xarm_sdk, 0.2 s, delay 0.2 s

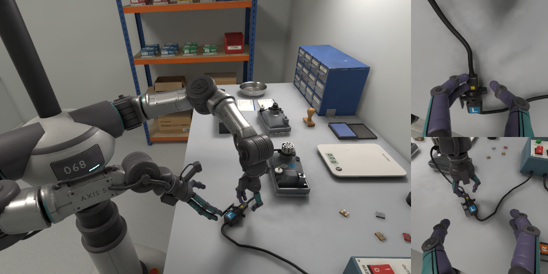R 385 171 131, 32 65 -69, 92 -40 4, 80, tips 0 -46 96, 8 45 97, -8 45 97. L 404 293 37, -1 -5 -100, 99 -13 0, 27, tips 0 19 96, 8 -20 97, -8 -19 97. Camera 659 -64 528, -64 55 -54, 68 73 -5
right.set_servo_cartesian([384.7, 170.9, 131.1, 176.4, -46.3, 69.0])
right.set_gripper_position(816)
right.move_thumb(0.0, -46.0, 96.2)
right.move_index(7.6, 45.0, 96.8)
right.move_middle(-7.6, 45.3, 96.9)
left.set_servo_cartesian([403.8, 293.3, 36.7, -179.8, 3.1, 82.4])
left.set_gripper_position(280)
left.move_thumb(0.0, 19.4, 95.8)
left.move_index(7.6, -19.6, 97.1)
left.move_middle(-7.6, -19.1, 96.7)

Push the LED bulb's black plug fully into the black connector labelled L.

right.set_gripper_position(819)
right.move_thumb(0.0, -46.5, 96.2)
right.move_index(7.6, 45.2, 96.7)
right.move_middle(-7.6, 45.3, 97.0)
left.set_servo_cartesian([403.5, 293.3, 61.8, -179.8, 3.2, 82.4])
left.set_gripper_position(282)
left.move_thumb(0.0, 19.1, 95.7)
left.move_index(7.6, -19.8, 97.0)
left.move_middle(-7.6, -18.9, 96.6)
